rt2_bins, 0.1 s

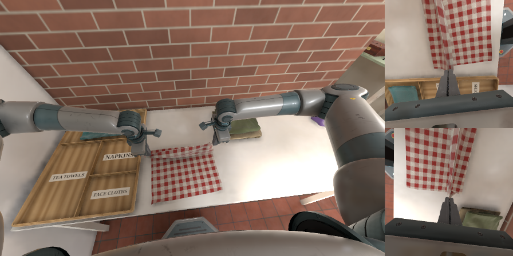R 515 -172 966, 12 0 -99, 99 5 12, 2. L 492 170 966, 12 1 -99, -99 -5 -12, 2. Base. Head -7 51. Camera 132 -9 1576, 63 -7 -78, -11 -99 0

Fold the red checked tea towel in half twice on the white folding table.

0 116 128 122 128 125 128 246 116 127 122 129 127 128 252 128 128 128 128 128
